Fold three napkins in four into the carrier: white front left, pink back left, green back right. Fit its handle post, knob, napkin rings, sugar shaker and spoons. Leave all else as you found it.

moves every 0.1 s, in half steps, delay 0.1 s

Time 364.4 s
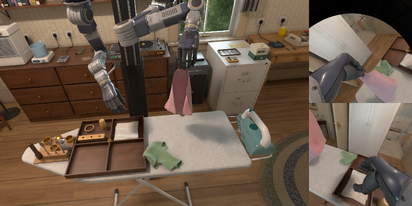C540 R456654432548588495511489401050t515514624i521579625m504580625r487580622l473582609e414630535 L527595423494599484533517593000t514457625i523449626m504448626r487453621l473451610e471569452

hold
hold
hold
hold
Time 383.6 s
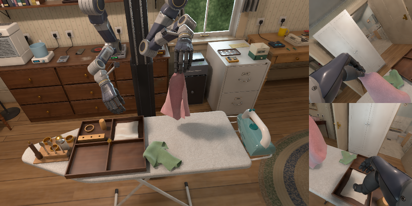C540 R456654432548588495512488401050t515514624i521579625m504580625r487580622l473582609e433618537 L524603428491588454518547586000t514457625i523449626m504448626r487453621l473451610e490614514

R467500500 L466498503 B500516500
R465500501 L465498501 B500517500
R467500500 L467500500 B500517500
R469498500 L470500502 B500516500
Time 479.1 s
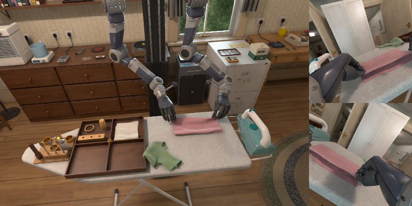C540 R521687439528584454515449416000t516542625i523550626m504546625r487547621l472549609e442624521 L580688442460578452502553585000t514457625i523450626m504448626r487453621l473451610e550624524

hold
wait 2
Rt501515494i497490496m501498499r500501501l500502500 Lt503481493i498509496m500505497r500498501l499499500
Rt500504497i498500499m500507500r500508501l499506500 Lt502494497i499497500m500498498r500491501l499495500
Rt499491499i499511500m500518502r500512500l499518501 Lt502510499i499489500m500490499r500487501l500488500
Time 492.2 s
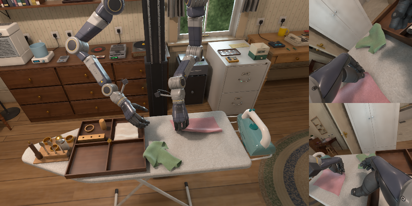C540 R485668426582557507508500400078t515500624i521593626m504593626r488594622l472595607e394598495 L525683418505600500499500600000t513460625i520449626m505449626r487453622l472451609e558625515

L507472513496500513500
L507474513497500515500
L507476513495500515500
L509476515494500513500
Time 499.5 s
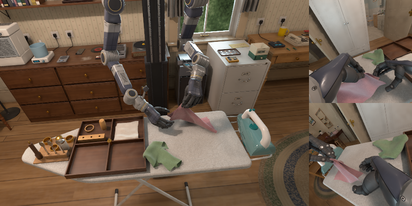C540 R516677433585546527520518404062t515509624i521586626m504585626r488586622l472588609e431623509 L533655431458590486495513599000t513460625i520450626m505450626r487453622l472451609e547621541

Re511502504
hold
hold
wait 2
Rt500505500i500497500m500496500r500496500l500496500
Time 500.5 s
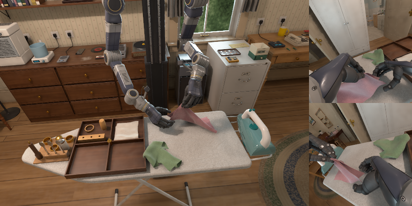C540 R517678433585546526520518404053t515513624i521582626m504581626r488581622l472583609e435623510 L533655431458590486495513599000t513460625i520450626m505450626r487453622l472451609e547621541

Rt500504500i500495500m500494500r500495500l500496500
Rt500504500i500495500m500494500r500495500l500496500
Rt500504500i500495500m500494500r500495500l500496500
Rt500504500i500494500m500494500r500495500l500495500
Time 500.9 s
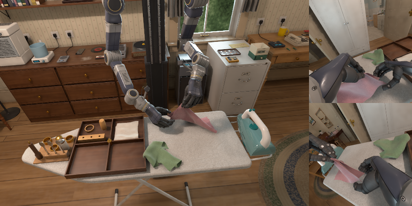C540 R517678434585546527520518404041t515518624i521575626m504573626r488575622l472578609e435624510 L533655431458590486495513599000t513460625i520450626m505450626r487453622l472451609e547621541

Rt500504500i500494500m500494500r500495500l500496500
Rt500504500i500494500m500494500r500495500l500495500
Rt500504500i500494500m500494500r500495500l500495500
Rt500504500i500494500m500494500r500495500l500495500
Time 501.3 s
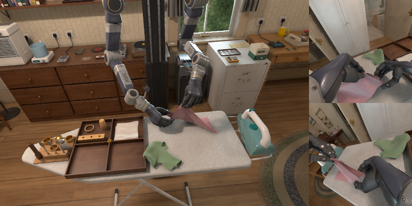C540 R517678434585546527520518404029t515523624i521568626m504566626r488569622l472572609e435624510 L533655431458590486495513599000t513460625i520450626m505450626r487453622l472451609e547621541

Rt500504500i500494500m500494500r500495500l500495500
Rt499504500i500494500m500494500r500495500l500495500
Rt499504500i500494500m500494500r500495500l500495500
Rt500505500i500494500m500494500r500495500l500494500
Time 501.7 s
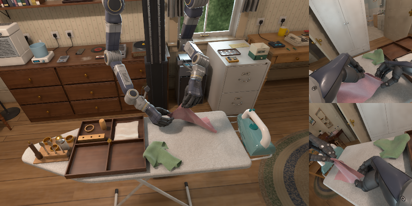C540 R517678434585546527520518404018t515527624i521561626m504559626r488563622l472566609e435624510 L533655431458590486495513599000t513460625i520450626m505450626r487453622l472451609e547621541

Rt500505500i500494500m500494500r500495500l500494500
Rt500505500i500494499m500494499r500495500l500494500
Rt500505500i500493499m500494499r500495500l500494500e509500502
Rt500505500i500494499m500494499r500495500l500494500
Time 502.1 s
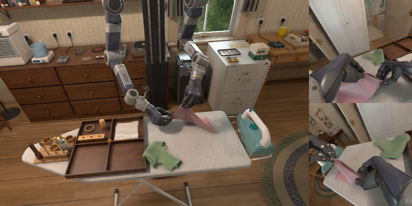C540 R517678434585546527520518404005t515533624i521554625m504551625r488557622l472558609e435624510 L533655431458590486495513599000t513460625i520450626m505450626r487453622l472451609e547621541

Rt500505500m500496500r500495500l501494500
Rt500505500i500496499r500495500l501494500
Rt500506500r500495500l501495500
Rt500507499r500496500
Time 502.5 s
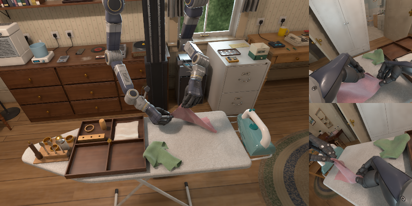C540 R517678434585546527520518404000t515536625i521550625m504548626r488551622l473551610e436623511 L533655431458590486495513599000t513460625i520450626m505450626r487453622l472451609e547621541

Rt500507499i500497499
Rt500511496i499495498m500497498
Rt501517494i499491497m500495498
Rt502521492i499489496m501494497
hold
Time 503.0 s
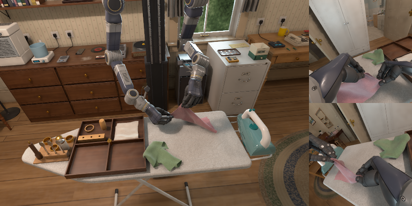C540 R517678434585546527520518404000t515538625i521551626m504548626r488547622l473549610e436623511 L533655431458590486495513599000t513460625i520450626m505450626r487453622l472451609e547621541

hold
Rt501521492i498489496
hold
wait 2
R500494502499500504500e503502505 L504494501498500502500
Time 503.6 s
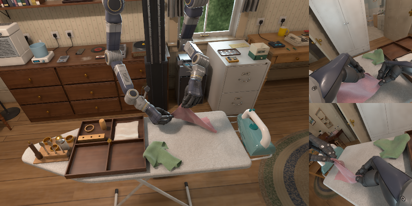C540 R517678434585546527520518404000t516538625i522550626m505547626r488547622l473549610e436623511 L533655431458590486495513599000t513460625i520450626m505450626r487453622l472451609e547621541

R500486502495500507500e497500507 L506490501499500504500
R498478500492500510500e480496504 L510486500499500504500
R498472500492502512500e470494502 L512484500497502507500
R500468502490502512500e476496505 L513482502498502509500
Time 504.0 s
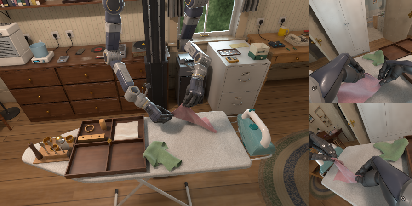C540 R517674433582552524519515403000t516538625i522550626m505547626r488547622l473549610e434623512 L535653431456588486494513599000t513460625i520450626m505450626r487453622l472451609e546621540

R498468502490502512500e485496509 L515482501497502507500
R498468500490502512500 L513482502497502507500
R500468500490502512500 L513482502497502507500
R500470502490500512500 L513484502497502507500
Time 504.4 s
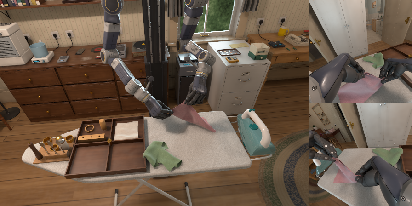C540 R516668433577561519516510402000t516538625i522550626m505547626r488547622l473549610e430622513 L537649431450586485495515599000t513460625i520450626m505450626r487453622l472451609e546621539

R500470500490500512500 L512484500498502509500
R500470500491502514500 L510484500498502509500
R500468500491502514500 L511484502497500507500
R500468500490502512500 L511484502497500507500
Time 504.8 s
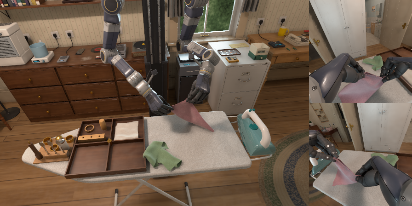C540 R516662432570570513514504401000t516538625i522550626m505547626r488547622l473549610e429622514 L539646430445582484496517598000t513460625i520450625m505450626r487453622l472451609e546622537

R498468500490502512500 L509486502497502507500
R498468500490500512500 L506486501497502507500
R498468500491500514500 L506484501497502507500
R498468500491502514500 L504486501497502507500
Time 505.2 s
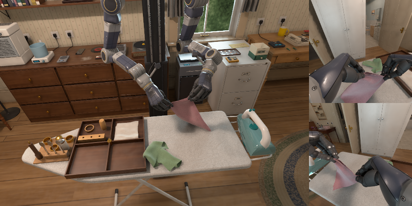C540 R516655431563577507513498401000t516538625i522550626m505547626r488547622l473549610e430622515 L541643430441579482496519598000t513460625i520450625m505450626r487453622l472451609e546622536

R498468498490502512500 L504486501498502509500
R498468498490502512500 L504486501498502509500
R500468500490502512500 L504486501497502507500
R500468498490502512500 L503486504497502507500
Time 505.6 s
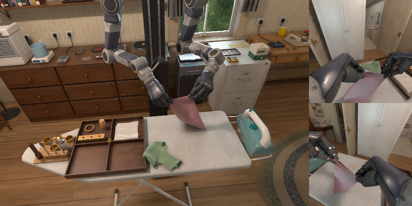C540 R515648430556583500512492401000t516538625i522550626m505547626r488547622l473549610e433623516 L542639430436575482496520598000t513460625i520450625m505450626r487453622l472451609e546623535

R498468498490502512500 L501486504497502507500
R498468500490502512500 L500486502497500507500
R498466500491500514500 L500486500497502507500
R500466498491500514500 L500488502497502507500
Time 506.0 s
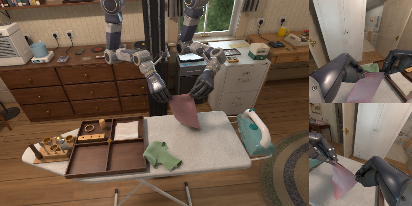C540 R514641429547588492511486402000t516538625i522550626m505547626r488547622l473549610e436623515 L542636430432571481496522597000t513460625i520450625m505450626r487453622l472451609e546623534

R500468498490502512500 L498488502498502509500
R500468498490502512500 L498486502498502509500
R498468498492502512500 L498484500497502507500
R496466499494500509500 L496482501497500505500
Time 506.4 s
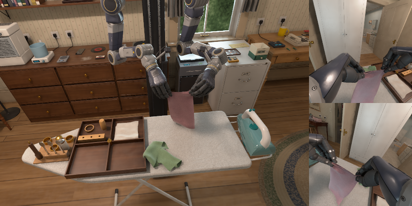C540 R514634428538591485512480403000t516538625i522550626m505547626r488547622l473549610e441624514 L541633430428567481496524597000t513460625i520450625m505450626r487453622l472451609e546623533

R489466498495500505500 L492476500
R483462495 L484468499498500500500
R478460492498500500500 L479462496
R474458491 L474458493498500500500
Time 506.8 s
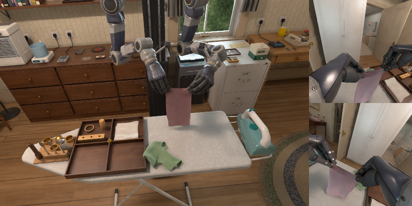C540 R511627427535592483512477403000t516538625i522550626m505547626r488547622l473549610e446625514 L539628429427565480496525597000t513460625i520450625m505450626r487453622l472451609e547623533

R470460492498500500500 L469458490496500501500
R468464492 L469460488
R468468492498500498500 L467464490
R468474492496500499500 L466474491498500498500
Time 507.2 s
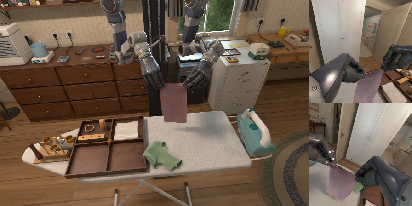C540 R505618424535592481512476404000t516538625i522550626m505547626r488547622l473549610e451625513 L532619426427565479496527596000t513460625i520450625m505450626r487453622l472451609e549624531

R466482492 L466482491
R466488492 L466488491498500500500
R464494493 L466492491
R464496491 L464494491
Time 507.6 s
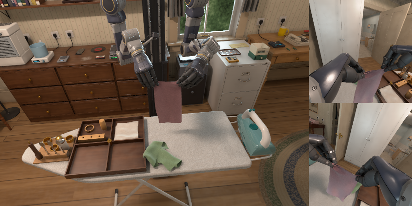C540 R498615422536591480512474404000t516538625i522550626m505547626r488547622l473549610e453625513 L525615423427565478496528596000t513460625i520450625m505450626r487453622l472451609e551624529

R464496491 L462494493
R462496491e516500499 L460494494
R460496492 L460496492
R458496492 L460496492
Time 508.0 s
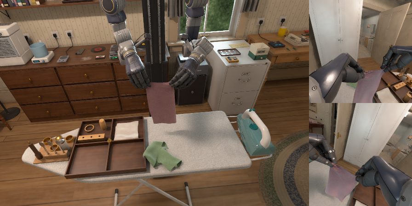C540 R489614419536591480512474404000t516538625i522550626m505547626r488547622l473549610e455625513 L516614421427565478496528596000t513460625i520450625m505450626r487453622l472451609e553624527

R455496491 L458496492
R455496491 L455498491
R455496489 L455498491
R453498489 L455496491
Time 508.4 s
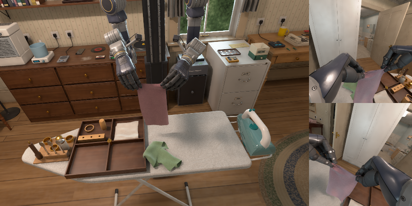C540 R479614416536591480512474404000t516538625i522550626m505547626r488547622l473549610e459624511 L507614418427565478496528596000t513460625i520450625m505450626r487453622l472451609e555625524

R455498491 L455496491
R455496491 L457496490
R455496491 L457498490
R457496490 L457496490
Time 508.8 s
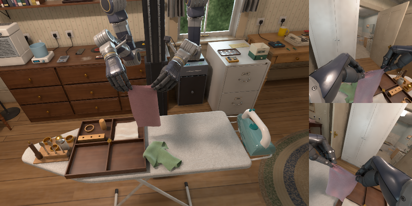C540 R469613413536591480512474404000t516538625i522550626m505547626r488547622l473549610e464623505 L497613415427565478496528596000t513460625i520450625m505450626r487453622l472451609e556625518

R459496490 L459496488
R461496489 L461498489
R461498487e520486455 L461498489
R463496487 L463496487
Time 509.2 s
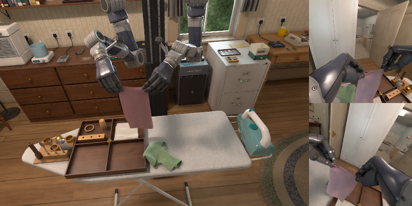C540 R460613410536591480512474404000t516538625i522550626m505547626r488547622l473549610e469621497 L488613412427565478496528596000t513460625i520450625m505450626r487453622l472451609e557625511

R466496484 L466496484
R467496480 L467498480
R468496474 L471496475
R471498469 L474496471e499488453
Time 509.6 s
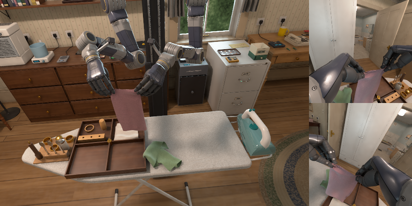C540 R453612406536591480512474404000t516538625i522550626m505547626r488547622l473549610e471618487 L480613408427565478496528596000t513460625i520450625m505450626r487453622l472451609e556623503

R473498469 L475496468
R479496476 L480498473
R487496484 L487498484
R493498495 L495496495
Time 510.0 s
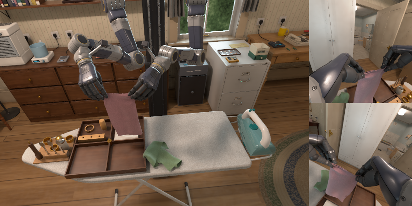C540 R447612399536591480512475404000t516538625i522550626m505547626r488547622l473549610e470614477 L475613401427565478496528596000t513460625i520450625m505450626r487453622l472451609e556621494

hold
hold
hold
hold
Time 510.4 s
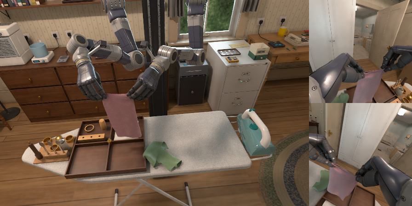C540 R447612398536591480512474404000t516538625i522550626m505547626r488547622l473549610e470614476 L474612400427565478496528596000t513460625i520450625m505450626r487453622l472451609e555621493

hold
hold
hold
hold
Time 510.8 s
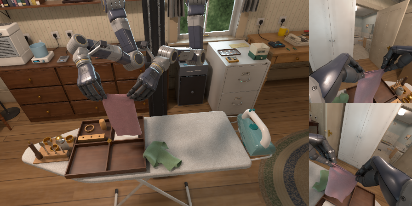C540 R447612398536591480512474404000t516538625i522550626m505547626r488547622l473549610e470614476 L474612400427565478496528596000t513460625i520450625m505450626r487453622l472451609e555621493

hold
hold
R502498502
hold
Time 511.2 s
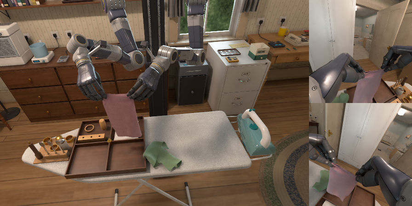C540 R447612398535591480512474404000t516538625i522550626m505547626r488547622l473549610e470614476 L474612400427565478496528596000t513460625i520450625m505450626r487453622l472451609e555621493

R503498504
hold
R501498504
hold
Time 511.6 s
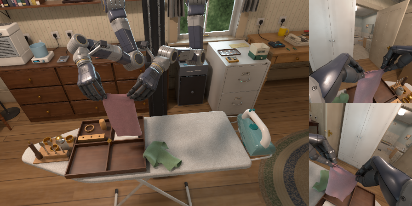C540 R447612398536591480512474404000t516538625i522550626m505547626r488547622l473549610e470614476 L474612400427565478496528596000t513460625i520450625m505450626r487453622l472451609e555621493

hold
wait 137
R498498502 L498500500
R494498501 L494500501
R492498502 L492498502
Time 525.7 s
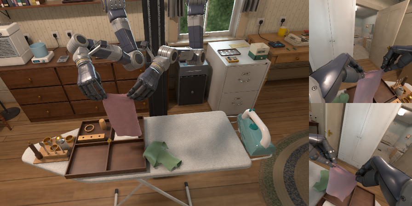C540 R447612398535591480512474404000t516538625i522550626m505547626r488547622l473549610e470614476 L474612400427565478496528596000t513460625i520450625m505450626r487453622l472451609e555620493

R490498502 L490498502
R488498500 L488498502
R486498501 L488498500
R490498502 L490498500
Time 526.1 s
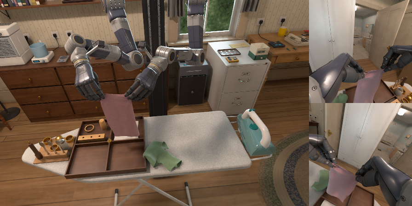C540 R444612398536591480512474404000t516538625i522550626m505547626r488547622l473549610e469613475 L472612400427565478496528596000t513460625i520450625m505450626r487453622l472451609e554620492

R494498501 L494498501
L498498502
hold
hold
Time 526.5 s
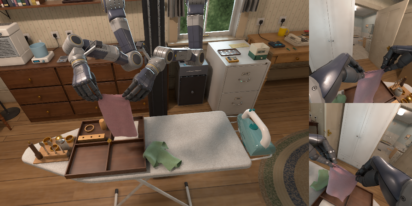C540 R443612398536591480512474404000t516538625i522550626m505547626r488547622l473549610e468613473 L470612399427565478496528596000t513460625i520450625m505450626r487453622l472451609e553620490

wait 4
R501500504 L501500504
R501510504e503508495 L501510504e502510498
R501524504e503524495 L502526502e501526496
R502540502e502538498 L502540502e500538498
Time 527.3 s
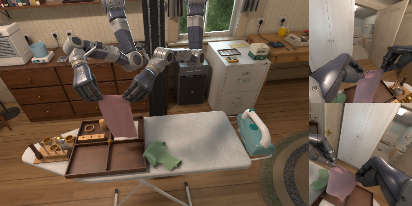C540 R442614398536591480512474404000t516538625i522550626m505547626r488547622l473549610e469614473 L470614400427565478496528596000t513460625i520450625m505450626r487453622l472451609e554620491

R502548502e501544504 L502548502e500542500
R500548502e499544504 L500550502e500542502
R500540502e500540500 L501540504e500540498
R501534504e499538496 L501534504e499538496
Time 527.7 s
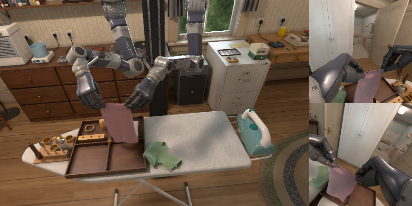C540 R443624398536591480512474404000t516538625i522550626m505547626r488547622l473549610e469623474 L470625399427565478496528596000t513460625i520450625m505450626r487453622l472451609e554630491

R501524504e500534490 L502524502e498536492
R500510502 L502510502
hold
hold
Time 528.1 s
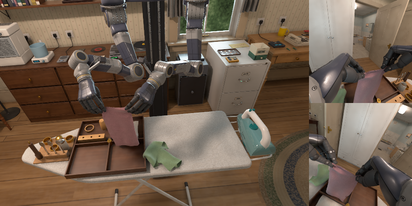C540 R443629398536591480512474404000t516538625i522550626m505547626r488547622l473549610e469630473 L470629399427565478496528596000t513460625i520450625m505450626r487453622l472451609e554637490

hold
hold
hold
hold
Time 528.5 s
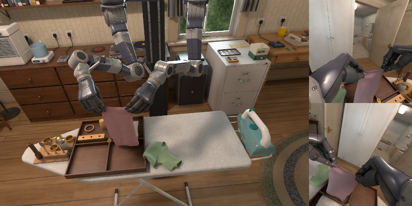C540 R442629398536591480512474404000t516538625i522550626m505547626r488547622l473549610e469629473 L470629400427565478496528596000t513460625i520450625m505450626r487453622l472451609e554636490

hold
hold
hold
hold
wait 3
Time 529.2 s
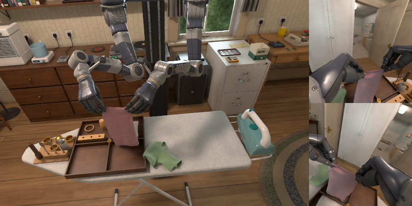C540 R442629398536591480512474404000t516538625i522550626m505547626r488547622l473549610e469629473 L470629399427565478496528596000t513460625i520450625m505450626r487453622l472451609e554637490

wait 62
R502502500 L502502498
R503508493 L501506494
R504514487 L502510487
R503516483 L503516483
R502518481 L504518481
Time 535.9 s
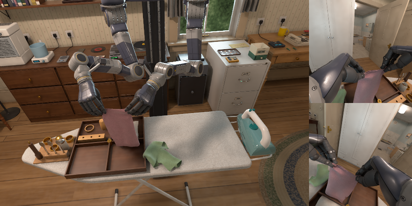C540 R443631396536591480512474404000t516538625i522550626m505547626r488547622l473549610e469629473 L470631398427565478496528596000t513460625i520450625m505450626r487453622l472451609e554636490

R502518481 L502518481
R503518483498500498500 L503518483498500498500
R505518485 L505518485
R505518483498500500500 L505520485
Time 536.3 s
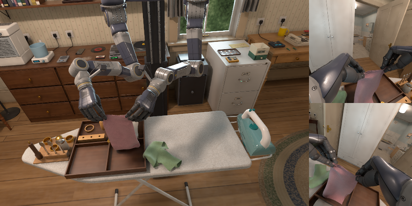C540 R443635391536591480512474404000t516538625i522550626m505547626r488547622l473549610e469629473 L470635393427565478496529596000t513460625i520450625m505450626r487453622l472451609e554635488

R505518483 L505520483498500500500
R503520483498500500500 L505520483
R503520483496502499500 L505518483498500498500
R503520485 L503518483
